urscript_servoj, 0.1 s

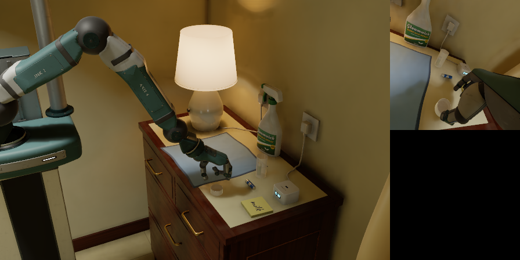R joints -71 51 100 -12 15, 241 599 63, -12 14 -98, 51 86 6, 37, tips 15 11 124, 15 83 125, 7 44 74. Torso joints 722. Camera 1211 74 828, -80 37 -47, 42 91 -1
servoj([-1.2399, 0.8869, 1.7454, -0.2134, 0.2613])
rq_move(155)
set_thumb([0.015, 0.011, 0.124])
set_index([0.015, 0.083, 0.125])
set_middle([0.007, 0.044, 0.074])
set_torso([0.722])

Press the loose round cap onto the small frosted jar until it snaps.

servoj([-1.2398, 0.8907, 1.7432, -0.2153, 0.2612])
rq_move(156)
set_thumb([0.015, 0.010, 0.124])
set_torso([0.723])
